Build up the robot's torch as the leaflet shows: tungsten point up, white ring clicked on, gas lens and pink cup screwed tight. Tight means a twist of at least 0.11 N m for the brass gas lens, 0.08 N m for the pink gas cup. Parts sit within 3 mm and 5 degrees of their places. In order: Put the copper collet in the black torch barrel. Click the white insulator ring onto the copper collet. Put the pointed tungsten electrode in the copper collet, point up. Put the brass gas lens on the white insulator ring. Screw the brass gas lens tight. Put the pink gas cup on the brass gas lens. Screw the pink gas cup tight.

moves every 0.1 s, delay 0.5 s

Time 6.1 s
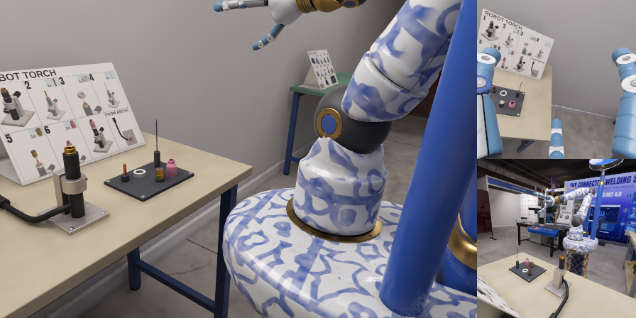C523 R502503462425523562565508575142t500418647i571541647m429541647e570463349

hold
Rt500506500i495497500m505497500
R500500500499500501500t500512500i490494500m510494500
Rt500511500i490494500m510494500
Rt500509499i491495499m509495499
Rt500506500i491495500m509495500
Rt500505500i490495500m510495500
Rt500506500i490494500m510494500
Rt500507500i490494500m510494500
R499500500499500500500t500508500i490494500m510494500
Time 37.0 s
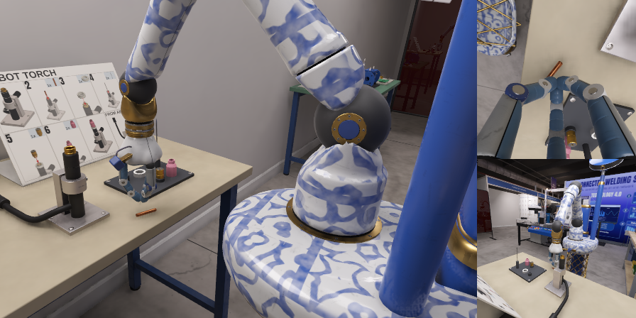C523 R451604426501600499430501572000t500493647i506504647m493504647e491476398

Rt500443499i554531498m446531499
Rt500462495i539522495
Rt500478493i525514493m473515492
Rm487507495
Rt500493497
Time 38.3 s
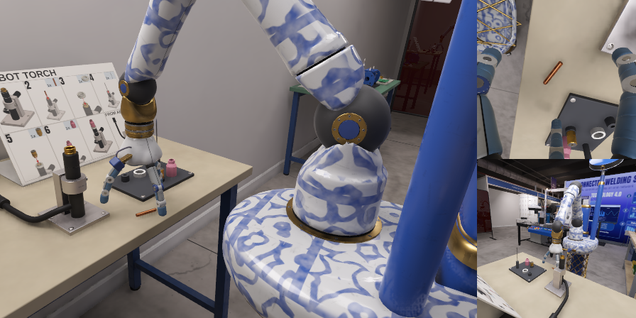C523 R451604426501600500430501572142t500422647i569540647m431540647e491476398

R499502499500502500500t500505500i491494500m510494500
R499502499500502500500t500507500i490494500m510494500
R499503500500502500500t500508500i490494500m510494499
R499503500t500508500i490495498m510494496
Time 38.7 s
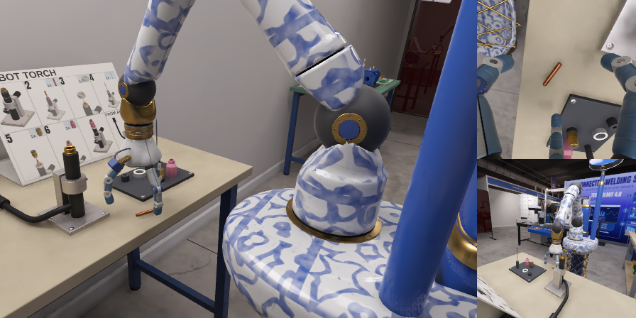C523 R451606426501600500432501573114t500435647i557533647m444532647e490477398

R500503500500502500500t500508500i490494493m510494491
R500502500t500508500i490494489m511494487
R499502500500502500500t500509498i489494488m510494490
R499503500t500511493i490495493m510494495
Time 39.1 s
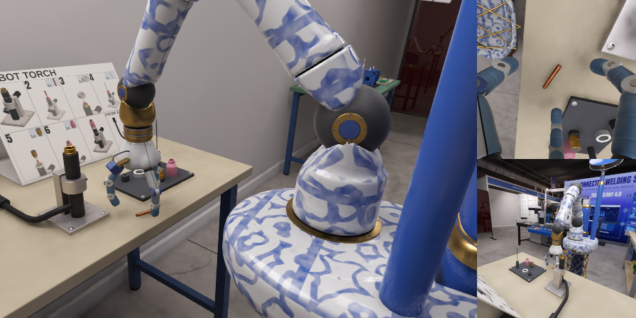C523 R450607425502600500435501576091t500442647i545526647m456525647e489478398

R499503500501502500500t500512489i490495496m508495498
R500502500t500512489i493496499m505497500
R500501500500501500500t500511492m503498500
Rt500508496
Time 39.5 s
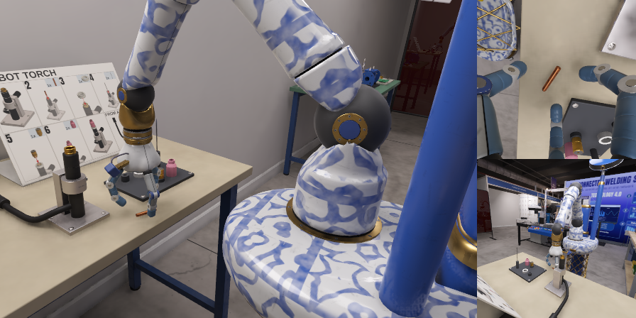C523 R450608425502600499437502577062t500452647i531518638m471517636e488479398

R500500500t500506499m501500500
Rt500505500
Rt500495502i496498498m504498498
Rt500502500i500499500m501500500
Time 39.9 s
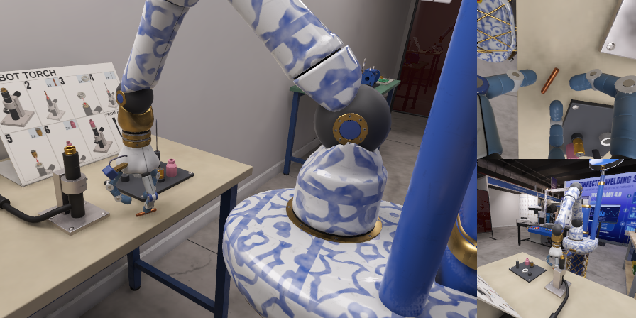C523 R450609425502600500438501579039t500466636i521513633m479512633e487479398

R501502500500498500500m499500500
R501505500500496500500i502501501m498501501
R500506500500497500500i501501500
R500505500
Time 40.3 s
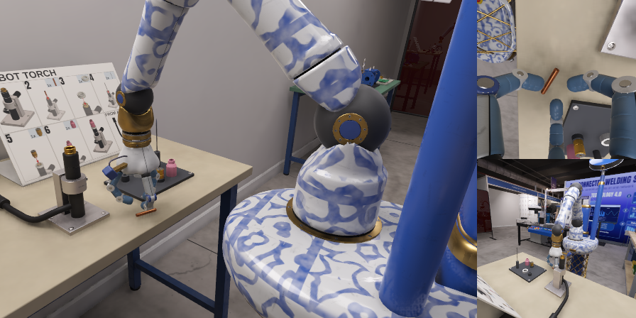C523 R450609425502600500439501579030t500476633i520512633m481511633e487479398

R500505500
R500505500
R500505500
R500505500
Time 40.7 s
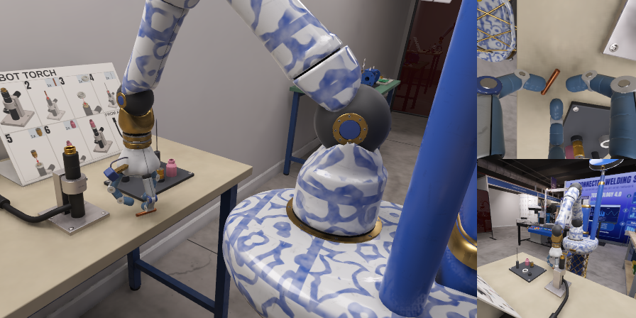C523 R450611425502600500436501577029t500477633i519511633m481511632e486480399

R500506500
R500506500
R500504500
hold
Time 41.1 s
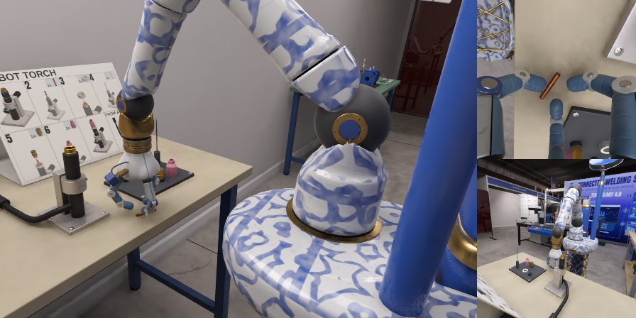C523 R450613425502600500436501577029t500477633i520511632m481511633e485482400

R500501500
R500502500
R500502500
R501502500
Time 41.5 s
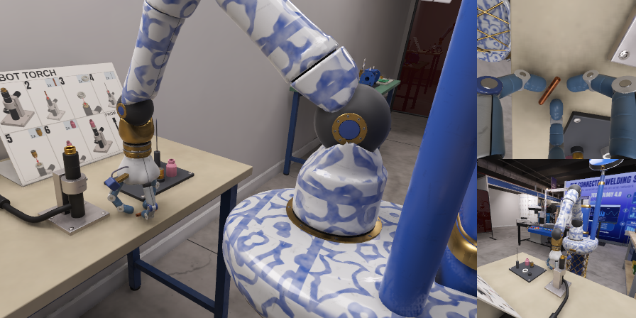C523 R450616425502600500436501577029t500477633i520511632m481511633e484484400

R501502500
R500500500
hold
hold
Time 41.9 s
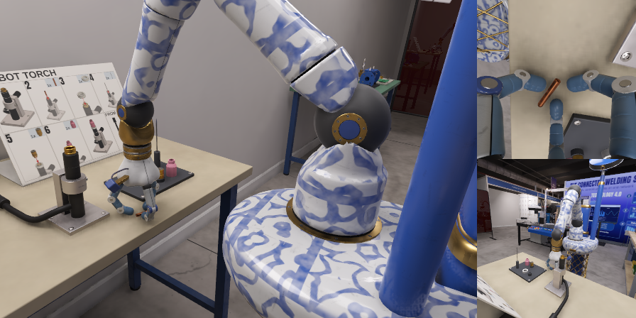C523 R450617425502600500436501577029t500477633i520511632m481511633e483484400

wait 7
R501501500
hold
Rt500500501
hold
Ri500500501
Rt500503500i498499500m502498500
Rt500504500i496498500m504497500
Rt500504500
Rt500504500i496498500m504498500
Ri496498500m504498500
Rt500503500i496498500m504498500
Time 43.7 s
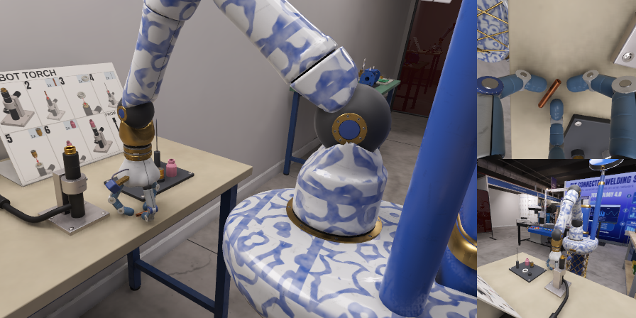C523 R450617425502600500436501577028t500479633i519511632m481511632e484484401

Rt500503500i496498500m504498500
Rt500504501i496498501m504498501
Rt500499501i497498501m504498501
Ri496497500m504497500
